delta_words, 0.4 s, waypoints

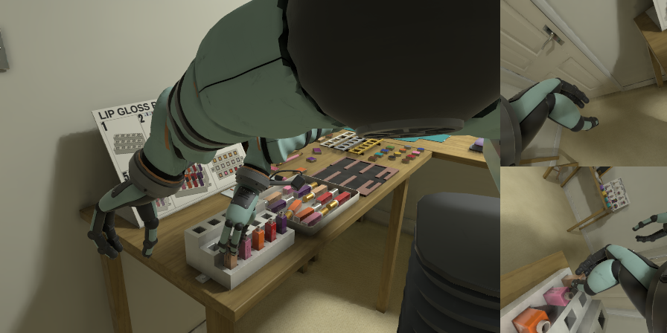R -32 390 579, -20 98 7, -41 -2 -91, 9, tips 13 26 104, 18 47 104, 3 50 106. L -161 283 419, 0 100 0, 99 0 -15, 30, tips 13 -18 105, 18 -60 105, 3 -61 105. Base. Camera 466, 0 37 93, 100 0 0

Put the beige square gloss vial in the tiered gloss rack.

R down 7 close 9t498512496i500500500m500489495 L right 0 close 1t500500500i500500500m500500500
